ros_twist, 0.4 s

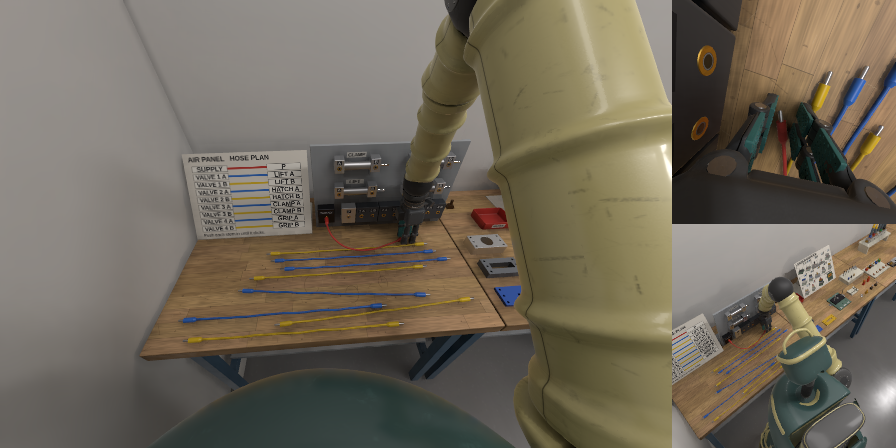R 723 -191 21, 1 -7 -100, -98 -21 0, 28. Head 6 43. Camera 133 8 609, 73 7 -68, 10 -100 0

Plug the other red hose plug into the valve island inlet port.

twist: {linear: {x: -0.005, y: 0.026, z: 0.001}, angular: {x: 0.01, y: 0.00, z: 0.00}}
gripper: {position: 0.027}
head: {pan: 0.00, tilt: 0.00}
